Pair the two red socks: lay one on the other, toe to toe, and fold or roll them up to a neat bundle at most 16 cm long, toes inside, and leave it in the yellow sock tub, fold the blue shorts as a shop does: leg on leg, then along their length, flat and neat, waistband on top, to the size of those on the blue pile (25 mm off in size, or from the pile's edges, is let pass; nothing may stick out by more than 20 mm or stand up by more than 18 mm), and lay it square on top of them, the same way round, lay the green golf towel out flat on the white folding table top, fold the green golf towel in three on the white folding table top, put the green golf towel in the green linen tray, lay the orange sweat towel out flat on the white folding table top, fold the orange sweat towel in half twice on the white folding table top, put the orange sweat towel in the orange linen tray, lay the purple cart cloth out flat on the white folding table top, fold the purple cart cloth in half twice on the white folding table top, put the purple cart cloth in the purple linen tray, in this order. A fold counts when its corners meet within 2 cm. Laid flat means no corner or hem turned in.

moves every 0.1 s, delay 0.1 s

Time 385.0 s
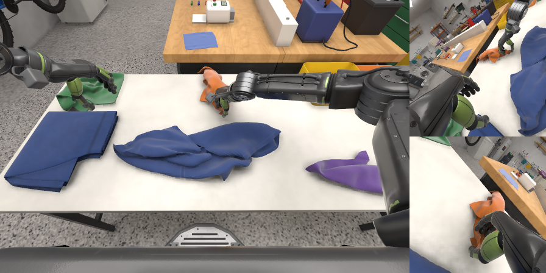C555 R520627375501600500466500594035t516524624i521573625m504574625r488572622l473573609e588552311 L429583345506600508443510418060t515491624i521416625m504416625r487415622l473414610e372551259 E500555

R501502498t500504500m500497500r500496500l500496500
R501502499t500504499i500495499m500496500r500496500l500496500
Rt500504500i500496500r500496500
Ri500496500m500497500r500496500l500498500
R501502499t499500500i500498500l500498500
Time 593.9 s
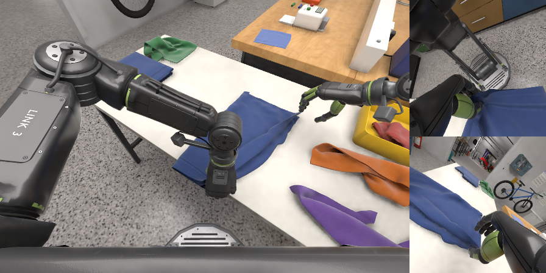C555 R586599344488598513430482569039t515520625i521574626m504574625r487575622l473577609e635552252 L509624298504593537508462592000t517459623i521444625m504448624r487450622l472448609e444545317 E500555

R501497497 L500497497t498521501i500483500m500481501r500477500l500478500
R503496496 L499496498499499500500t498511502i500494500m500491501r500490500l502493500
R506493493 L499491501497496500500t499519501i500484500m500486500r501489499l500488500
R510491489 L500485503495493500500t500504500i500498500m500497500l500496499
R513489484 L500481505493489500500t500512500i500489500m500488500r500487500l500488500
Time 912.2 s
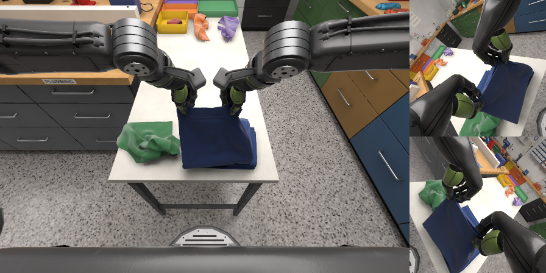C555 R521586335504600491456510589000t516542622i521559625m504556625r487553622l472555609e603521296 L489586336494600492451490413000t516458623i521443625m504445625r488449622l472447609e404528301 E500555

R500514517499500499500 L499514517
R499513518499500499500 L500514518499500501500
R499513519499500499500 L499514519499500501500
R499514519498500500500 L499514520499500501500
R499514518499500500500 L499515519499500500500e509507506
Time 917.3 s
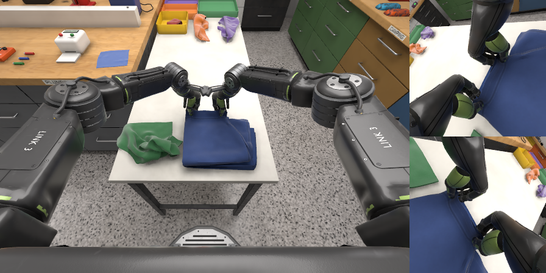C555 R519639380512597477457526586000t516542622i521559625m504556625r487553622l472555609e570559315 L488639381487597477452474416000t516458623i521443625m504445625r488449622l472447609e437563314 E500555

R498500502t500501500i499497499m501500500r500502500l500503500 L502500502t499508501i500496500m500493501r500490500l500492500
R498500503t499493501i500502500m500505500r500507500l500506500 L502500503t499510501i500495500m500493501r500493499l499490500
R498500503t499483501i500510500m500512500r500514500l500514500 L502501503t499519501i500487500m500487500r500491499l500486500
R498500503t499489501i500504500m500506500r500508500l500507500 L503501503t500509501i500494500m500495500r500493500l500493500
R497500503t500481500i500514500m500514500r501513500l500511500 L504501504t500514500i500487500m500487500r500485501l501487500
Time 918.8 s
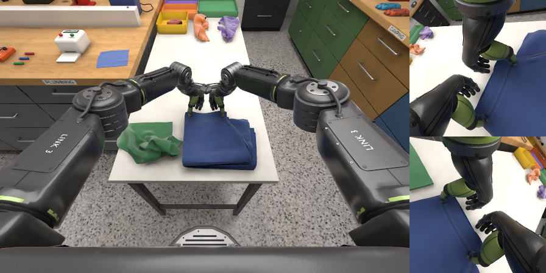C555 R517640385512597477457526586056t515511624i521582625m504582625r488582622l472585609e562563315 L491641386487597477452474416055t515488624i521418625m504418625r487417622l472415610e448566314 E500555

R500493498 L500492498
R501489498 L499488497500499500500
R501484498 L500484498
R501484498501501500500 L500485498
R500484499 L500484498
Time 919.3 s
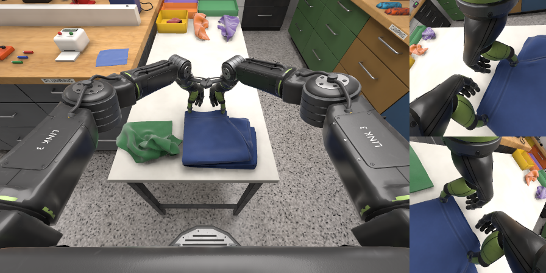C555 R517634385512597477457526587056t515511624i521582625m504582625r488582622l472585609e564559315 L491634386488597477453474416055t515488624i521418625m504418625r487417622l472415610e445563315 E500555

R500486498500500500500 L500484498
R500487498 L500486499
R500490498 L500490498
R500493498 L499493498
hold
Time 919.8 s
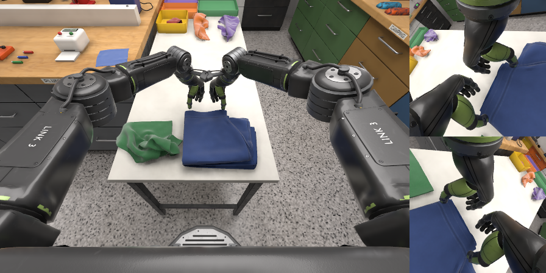C555 R517628385512597477457526587056t515511624i521582625m504582625r488582622l472585609e566555316 L491628386488597477453474416056t515488624i521418625m504418625r487417622l472415610e443559315 E500555

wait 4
R500498498
hold
R500498499
hold
hold
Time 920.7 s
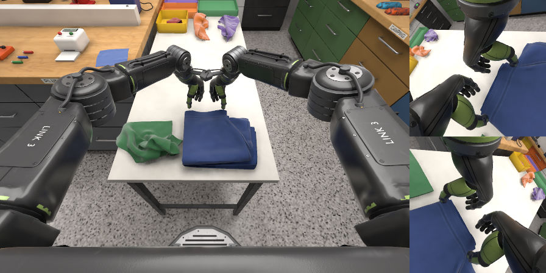C555 R517627385512597477457526587056t515511624i521582625m504582625r488582622l472585609e566555316 L491627386488597477453474416056t515488624i521418625m504418625r487417622l472415610e443559315 E500555

R500496497501500501500 L496494497502501499500
R501493495 L492490496505503498500t500499500i500501500m500501500r500501500l500501500
R503490494502501501500 L487485494507505497500
R503489493503501502500t500499500i500501500m500501500r500501500l500501500 L485483492508507495500t500498500r500502500l500502500
R503487491504501502500 L482482492509508493500i500502500
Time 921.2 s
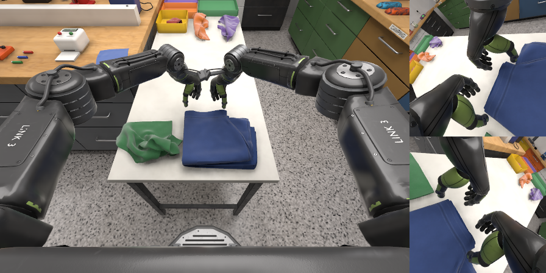C555 R518625384510597479458523588056t515511624i521582625m504582625r488582622l472585609e570553315 L487623385490598486447482417054t515488624i521418625m504419625r487418622l472416610e434557314 E500555

R504486490504502502500e516487497 L481482491509509493500i500501500e461495488
R505487489504502502500i500501500r500501500 L482484490509509493500t501495500i500503500m500502500
R505488488504502502500t500499500i500501500m500501500r500501500l500501500 L483486490509508492500t501500500i500501500m501500500r500501500l500501500
R506490487504502502500 L482490489509508491500t500496500i500503500m500502500
R506491488505502502500t500498500i500502500m500502500r500502500 L482492489509509491500t500501500i500499500m500501500
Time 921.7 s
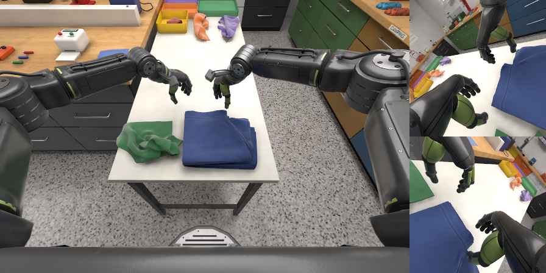C555 R520619379506599487460514591058t515510624i521583625m504583625r488584622l472586609e581547313 L478615381503600504433505426050t515485624i521421625m504420625r487420622l472418610e412555307 E500555

R505493487505502502500 L483496489508509491500i500499500m500501500
R505495485504503502500t500498500i500502500m500502500r500502500l501502500 L483498489508508491500t500502500i500499500
R506496484504503502500 L483501488507508491500
R507496484505503502500t500497500i500503500m500502500r500502500l501500501e514495493 L482503487507509491500
R507496484505503502500i500502500m500502500r500502500 L483504486507509490500
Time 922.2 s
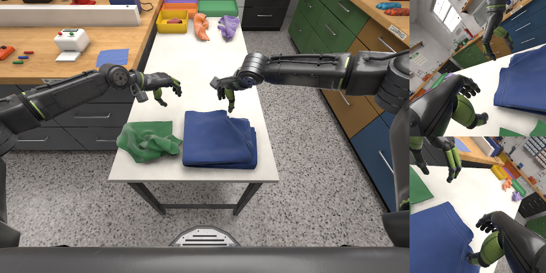C555 R523616372501600496464504593062t515508624i521585625m504586625r488586622l473589609e590543309 L469614376522596517425528440050t515486624i521420625m504421625r487420622l472418610e396562296 E500555

R507497482504503502500t500496500i500504500m500504500r500504500l500503500 L483504486507509490500
R507496481505504502500m500503500 L483504487507509490500
R508498480505504502500t500496500i500504500m500504500r500504500l499505498 L484507486507508490500
R508499478506504502500 L485508486506508489500e499523483
R507499476506505501500t500495500i500505500m500505500r500505500l499506498 L485508487506508489500
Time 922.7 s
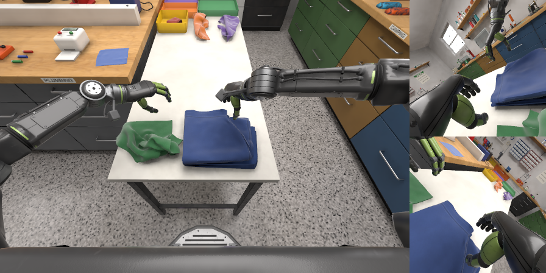C555 R526614363498600506471493595072t515503624i521590625m504590625r488591622l473590609e600542304 L460616370543587525424549457050t515486624i521420625m504421625r487420622l472418610e389576283 E500555

R507499475506505501500 L487507488506508489500
R507500473507505502500t500495500i500504500m500505500r500505500l500506497 L488509487505508489500
R507501469509506502500t500495500i500505500m500505500r500505500l500505498e513512491 L489509487505507490500
R507503466509507502500t500495500m500505500r500505500l500504498e509514492 L489510488505506490500e511521495
R506504465509507501500t500494500i500506500m500506500r500506500l499507497e506517494 L491509490503506491500e514520497
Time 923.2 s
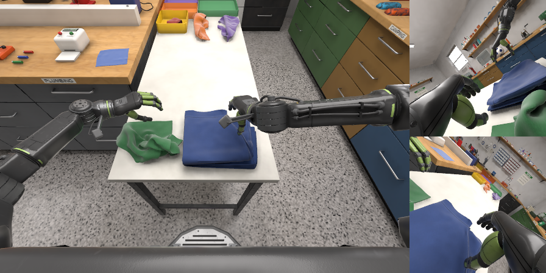C555 R530614349496598522482478596086t515496624i521597625m504597625r488598622l473596607e608547299 L454621363563573526432568473050t515486624i521420625m504421625r487420622l472418610e391587276 E500555

R505504468509506501500m500505500r500505500e502518497 L493509491502504492500e513515500
R503505475506505501500t500496499i500504499m500505500r500505500l499505497 L496508493502503494500e510511500
R502503483504503500500 L498504496502502496500e508508501
R501502490502501500500 L500501498e505505502
Ri500501500
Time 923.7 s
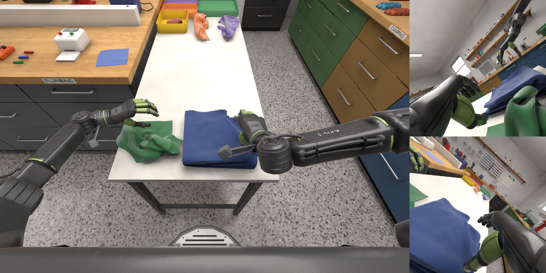C555 R532616336497594534491466594096t515490623i521603625m504604625r487605622l472600605e609556297 L451625360573564525439577480050t515486624i521420625m504421625r487420622l472418610e396595275 E500555

hold
hold
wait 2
R501499500
hold
hold
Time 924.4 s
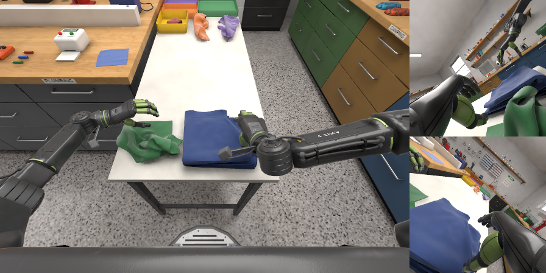C555 R532617336496594534491466594096t515490623i521604625m504604625r487605622l472600605e609556297 L451625360573564524439577480050t515486624i521420625m504421625r487420622l472418610e397595275 E500555

hold
Rt505502501i500503499
Rt534524502i501513494m500508499r500503499l499504498
Rt557554489i503527484m500522495r499512496l497508496
Rt554580469i505534476m500538486r497528486l493514490
Rt518588453i505529477m501535483r496529484l490519483
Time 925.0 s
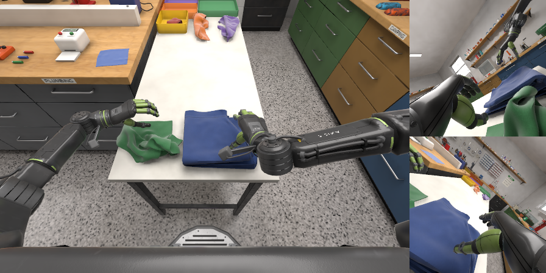C555 R532616336496594534491466594075t571536615i523626614m504626621r486618618l470606601e609556297 L451625360573564524439577480050t515486624i521420625m504421625r487420622l472418610e397595275 E500555

Rt488566461m501522486r496527480l491517484
Rt479537478m501510491l494511488
Rt489513491m500507493
Rt492505497i500503496l498503496
R501501499500499500500t495503499l499502497
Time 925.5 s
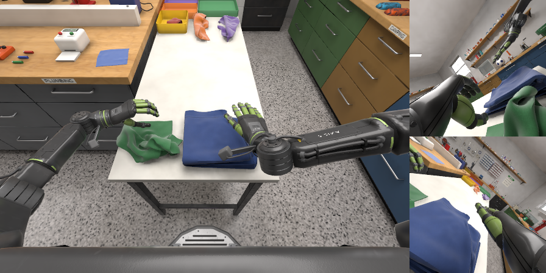C555 R532616336496594534491466594030t561601575i527641600m505651604r483644598l461620589e609556297 L451625360573564524439577480050t515486624i521420625m504421625r487420622l472418610e397595275 E500555

R501503499501496500500
R501505499502492500500l499502497
R500508498503489501500
R501510497504487501500t501500500
R501511497504486501500
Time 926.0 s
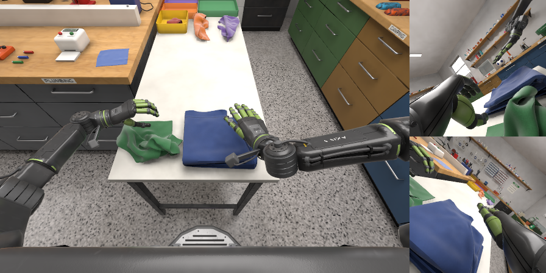C555 R532620336490592537476462589028t556604574i526641600m504653602r483645598l460620588e614558292 L451625360573564524439577480050t515486624i521420625m504421625r487420622l472418610e397595275 E500555

R501511497504485501500e512500486
R501511497503485502500t497501500e510500487
R501511497503485502500 L500499500
R501511497503485502500
R500510497502485502500t501500500
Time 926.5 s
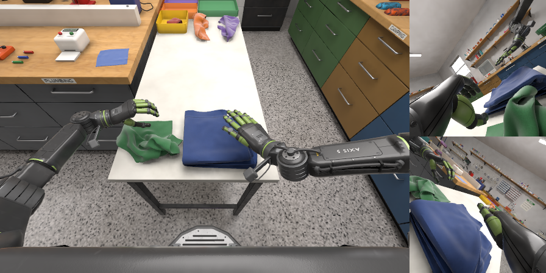C555 R531626335479590538455456578028t555604574i526641600m504653602r483645598l460621588e619558286 L451625360573564524439577480050t515486624i521420625m504421625r487420622l472418610e397595275 E500555

R500510497502485502500
R501510497502485502500t501500500
R501510497501484501500t501500500
R501509497500484501500
R500508497500485501500
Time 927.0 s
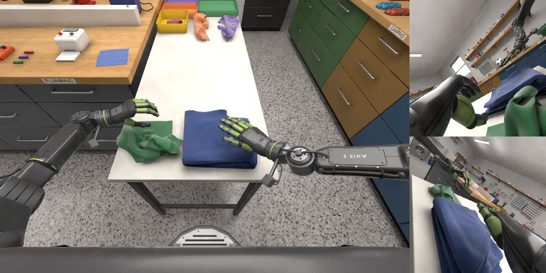C555 R531632334466588532436453560028t556604574i526641600m504653602r483645598l460621588e623562280 L451625360573564524439577480050t515486624i521420625m504421625r487420622l472418610e397595275 E500555

R499508496500486501500t499500500
R500507496500488500500
R501507497500489500500
R501507498500488500500e495537478
R501508496500487500500e492531486
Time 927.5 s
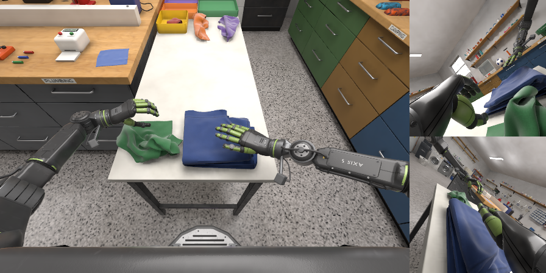C555 R531637332459588523423453543028t555604574i526641600m504653602r483645598l460621588e624575271 L451625360573564524439577480050t515486624i521420625m504421625r487420622l472418610e397595275 E500555

R500507496500486500500e491523495
R499507496500485500500e490517502
R499507496500484501500e490512506
R499507495500484501500l500502497e489510509
R500506495500486500500
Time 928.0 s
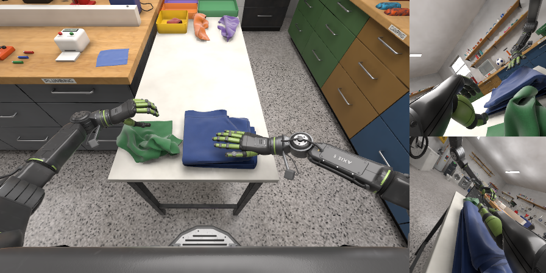C555 R531642330454588510414453519028t555604574i526641600m504653602r483645598l460621588e620586268 L451625360573564524439577480050t515486624i521420625m504421625r487420622l472418610e397595275 E500555

R500505495500488500500
R500504496500491500500
R500502497500493500500
hold
R500500499
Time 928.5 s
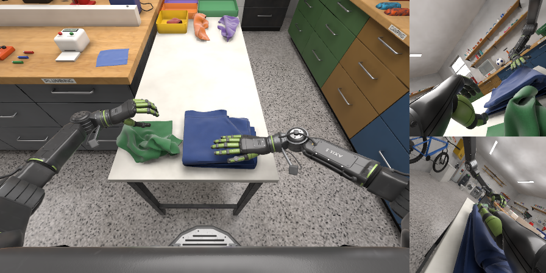C555 R531645327453588502412453503028t555604574i526641600m504653602r483645598l461621588e616589272 L451625360573564524439577480050t515486624i521420625m504421625r487420622l472418610e397595275 E500555

hold
R500499499
hold
R500500499
R499502500500499501500
R498505500500499502500
R497507500501500503500
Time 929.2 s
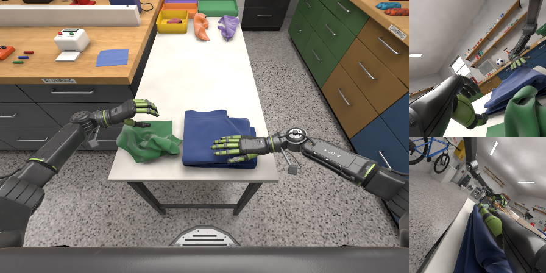C555 R530646328452588501412452502028t555604574i526641600m504653602r483645598l461621588e615590272 L451625360573564524439577480050t515486624i521420625m504421625r487420622l472418610e397595275 E500555

R498508500501500503500
R498508500500500503500
R498506500500500502500
R499504500500500501500
R499501499500500501500
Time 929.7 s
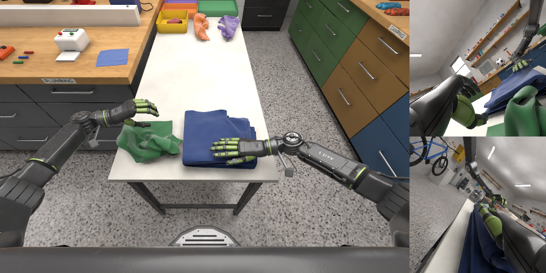C555 R529650328448585502415448502028t555604574i526641600m504653602r483645598l461621588e612594272 L451625360573564524439577480050t515486624i521420625m504421625r487420622l472418610e397595275 E500555

R500500499
hold
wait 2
R500500499
R500502499
R500503499
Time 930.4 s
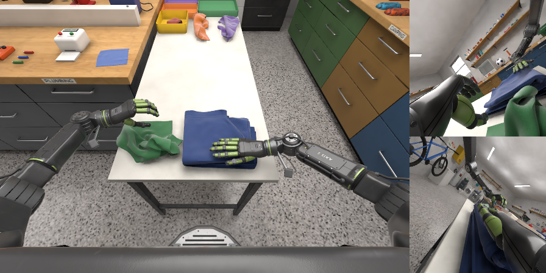C555 R529651328447585502415447502028t555604574i526641600m504653602r483645598l461621588e611595272 L451625360573564524439577480050t515486624i521420625m504421625r487420622l472418610e397595275 E500555

R500503499
R500503499
R501503499i501503496
R501503499
R500503499
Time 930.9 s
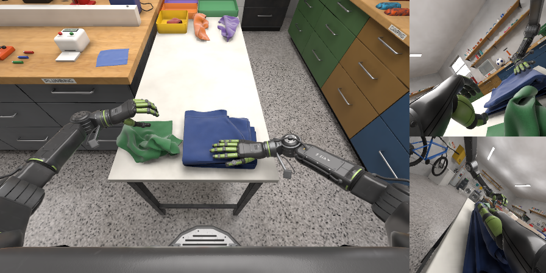C555 R529653328447585501415447502028t555604574i526641600m504653602r483645598l461621588e611596272 L451625360573564524439577480050t515486624i521420625m504421625r487420622l472418610e397595275 E500555

R500503499i500503496
R500504499
R500504499
R500503500l499502497
R500503500
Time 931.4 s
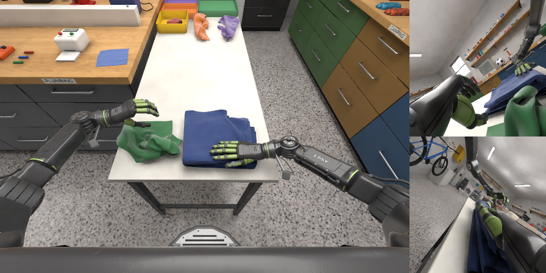C555 R529655328447585501415447502028t555604574i526641600m504653602r483645598l460621587e609597272 L451625360573564524439577480050t515486624i521420625m504421625r487420622l472418610e397595275 E500555

R500503499
R500503499
R501503499
R501504499
R500504499
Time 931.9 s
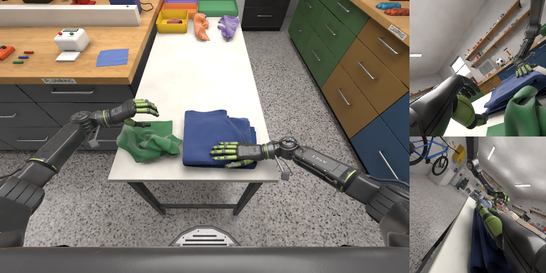C555 R529657328447585502415447502029t555604574i526642600m504653602r483645598l460621588e608598272 L451625360573564524439577480050t515486624i521420625m504421625r487420622l472418610e397595275 E500555

R500503499i500503496
R500504499i501504495
Ri501504495
R500502499i501503495
Ri500503495l500503496
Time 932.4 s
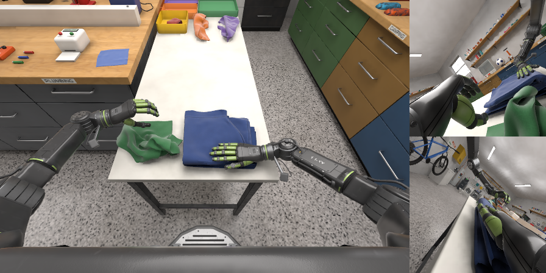C555 R528659328447585502415447502030t555604574i527645596m504653602r483645598l460621587e608599272 L451625360573564524439577480050t515486624i521420625m504421625r487420622l472418610e397595275 E500555

Ri500502496
Ri500502495l500503495
R500497499i500503494l500503495
R500491499i501503493l500503495
R500484500l500502497
R498478500i500499500l499501498
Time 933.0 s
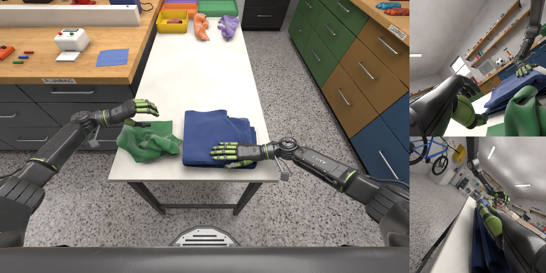C555 R528657328447585502415447502031t555604574i527647592m504653602r483645598l461623585e608598272 L451625360573564524439577480050t515486624i521420625m504421625r487420622l472418610e397595275 E500555

R497477500i499498504
R497479499499500501500i499495508l499501499
R494483499i500497505l500502498
R489487499l500501498
R482489498l500502498
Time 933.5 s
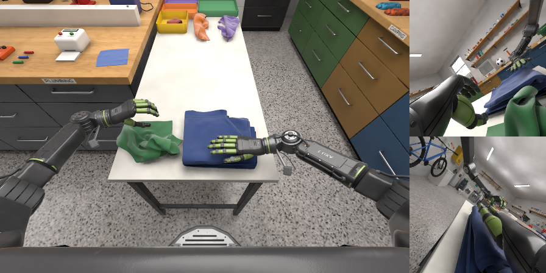C555 R525646328447585501415447503030t555604574i527644597m504653602r483645598l460623585e612593273 L451625360573564524439577480050t515486624i521420625m504421625r487420622l472418610e397595275 E500555

R476491497
R473494496l500501498
R473496496l500501498
R475497497
R476499497l499501499
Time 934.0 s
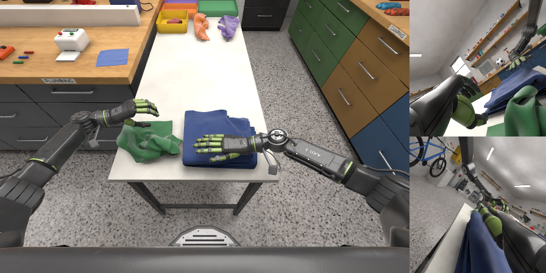C555 R512643327447585501415447503030t555604574i527644597m504653602r483645598l461622586e608594277 L451625360573564524439577480050t515486624i521420625m504421625r487420622l472418610e397595275 E500555

R479501497l499502498
R482502497
R487502498l500502498
R491502498
R495501498l500501498
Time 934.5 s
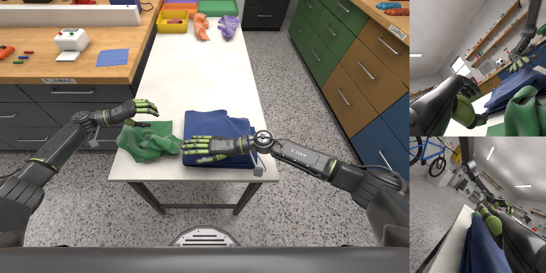C555 R502644326447585501415447503030t555604574i527644597m504653602r483645598l460624585e603597281 L451625360573564524439577480050t515486624i521420625m504421625r487420622l472418610e397595275 E500555

Rl500500499
Rl500499501
hold
hold
R501500499
R501503500
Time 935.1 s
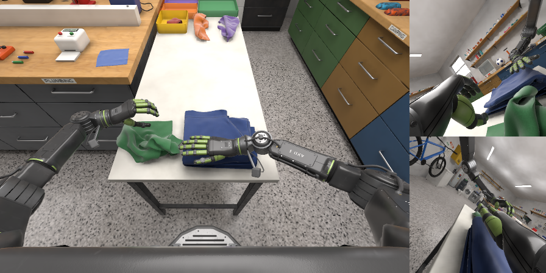C555 R501645326447585501415447503030t555604574i527644597m504653602r483645598l460623585e602597281 L451625360573564524439577480050t515486624i521420625m504421625r487420622l472418610e397595275 E500555

R500506500501500500500
R499508499
R499509499
R500508498
R500506498
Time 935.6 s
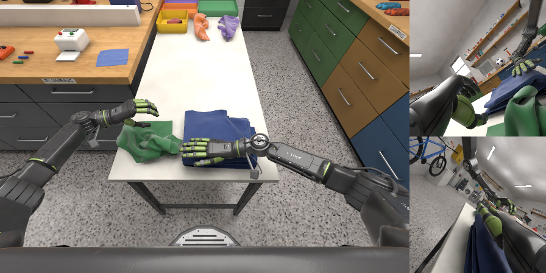C555 R501649326447585501415447502030t555604574i527644597m504653602r483645598l460623585e600599280 L451625360573564524439577480050t515486624i521420625m504421625r487420622l472418610e397595275 E500555

R500504499
R500502499
hold
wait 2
R501500499
R501503499
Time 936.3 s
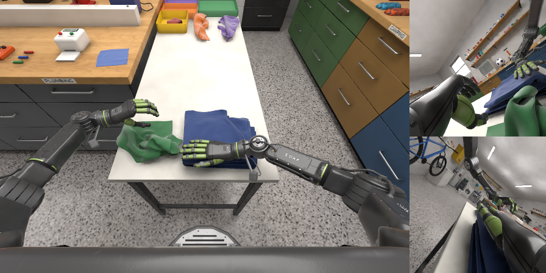C555 R501651326447585501415447502030t555604574i527644597m504653602r483645598l460623585e599600280 L451625360573564524439577480050t515486624i521420625m504421625r487420622l472418610e397595275 E500555

R501505499
R500505500
R500504500
R501504499
R501504499
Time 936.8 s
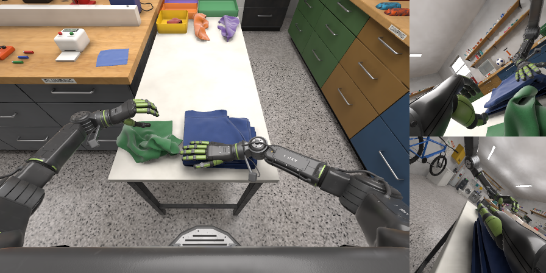C555 R501654326447585501415447502030t555604574i527644597m504653602r483645598l460623585e598602279 L451625360573564524439577480050t515486624i521420625m504421625r487420622l472418610e397595275 E500555

R501505499
R501505499
R501504499
R501504500
R501505500
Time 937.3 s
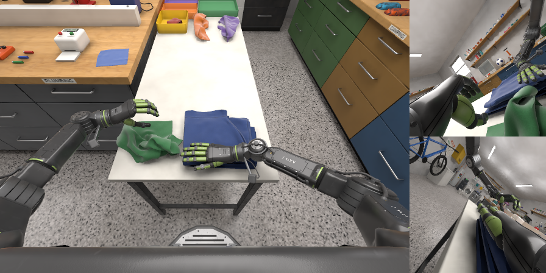C555 R501656326447585501415447502030t555604574i527644597m504653602r483645597l460623585e597603279 L451625360573564524439577480050t515486624i521420625m504421625r487420622l472418610e397595275 E500555

R501505499
R501506499500500500500
R500506499i499499500
R501499500500500500500
R501499499500500501500
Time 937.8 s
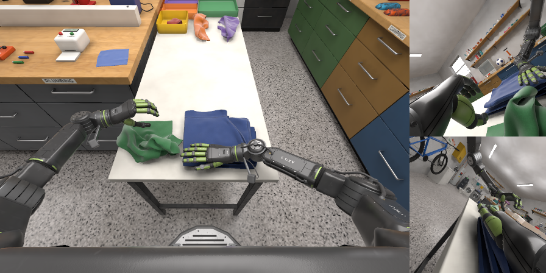C555 R501658327448586502414448502030t555604574i527644596m504653602r483645597l460623585e596603280 L451625361573564524439577480050t515486624i521420625m504421625r487420622l472418610e397595276 E500555

hold
hold
hold
hold
R500499499i500500501
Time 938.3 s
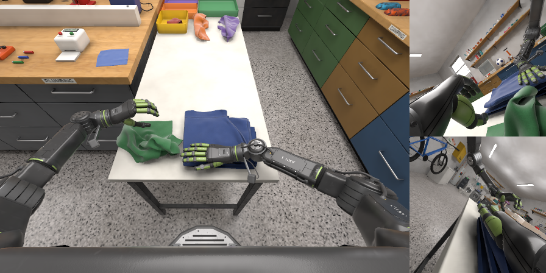C555 R501658326448586502414448502029t555604574i527643596m504653602r483645597l460623585e597603279 L451625360573564524439577480050t515486624i521420625m504421625r487420622l472418610e397595275 E500555

R500493499500500502500
R501485499499501502500
R501477500499502502500
R501473502500503502500
R503478506500505501500
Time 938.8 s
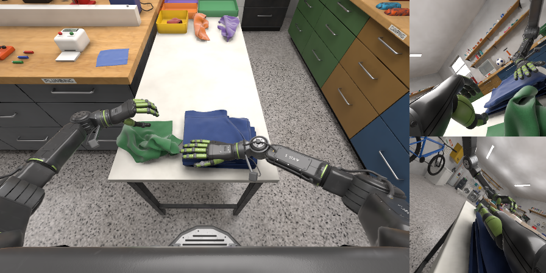C555 R501650327446584502416446504029t555604574i527643597m504653602r483645597l460623585e599601279 L451625360573564524439577480050t515486624i521420625m504421625r487420622l472418610e397595275 E500555

R505484511500508500500
R509488517500511500500
R513488523500514500500
R516491528500517500500
R517493530500518499500
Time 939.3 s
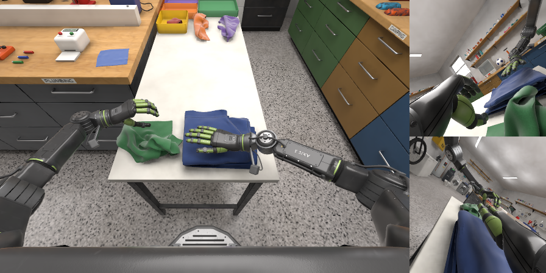C555 R506643337448584513418446522029t555604574i527643597m504653602r483645597l460623585e605595280 L451625360573564524439577480050t515486624i521420625m504421625r487420622l472418610e397595275 E500555

R518495532500517499500
R518496532500517499500
R518499530499517499500
R517500530499518499500
R517504531499518499500
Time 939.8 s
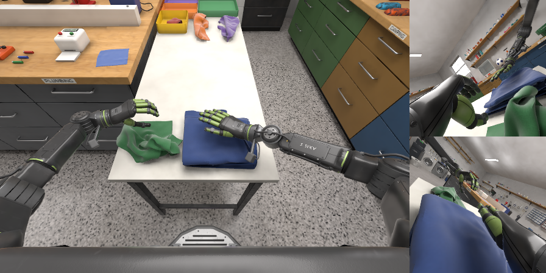C555 R515642355456586527429448548029t555604574i527643597m504653602r483645597l460623585e608588284 L451625360573564524439577480050t515486624i521420625m504421625r487420622l472418610e397595275 E500555

R517505532499517498500
R515508528499515498500
R513509524500512499500
R507513516500506499500
R502515509500502499500
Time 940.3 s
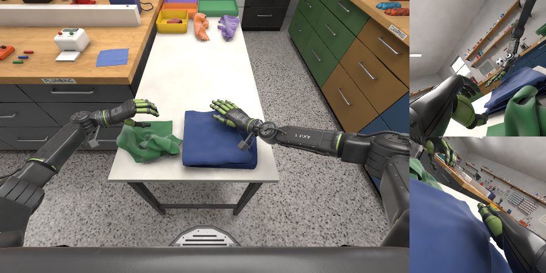C555 R524646371467587536444451567029t555604574i527643597m504653602r483645597l460623585e604579293 L451625360573564524439577480050t515486624i521420625m504421625r487420622l472418610e397595275 E500555

R500514504
R500511501
R500506500
R501501499
hold
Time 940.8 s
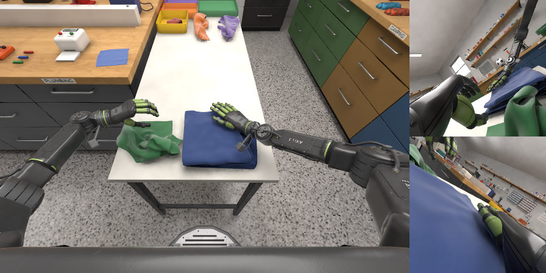C555 R524653373468587536444451567029t555604574i527643597m504653602r483645597l460623585e600587291 L451625360573564524439577480050t515486624i521420625m504421625r487420622l472418610e397595275 E500555

hold
R500499499
R500501499
R500503499
R500504499
R500503500
